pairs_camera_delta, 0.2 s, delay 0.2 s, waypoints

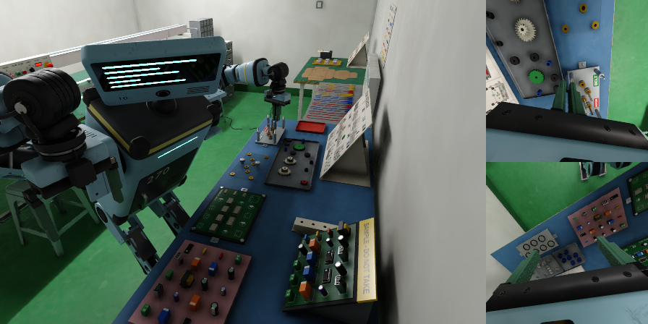R -272 89 524, 2 86 51, 58 -42 69, 110. L 153 -202 1373, 2 86 50, -74 -33 59, 6. Base. Camera 682, -2 -86 -51

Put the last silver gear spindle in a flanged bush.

R: position x=+0 y=+0 z=+0 rotation rx=+0.0 ry=+0.0 rz=+0.0 | L: position x=-16 y=-15 z=+78 rotation rx=+0.1 ry=-5.4 rz=-3.2 grip=-6 | base forward=+0 left=+0 turn_left=+0.0
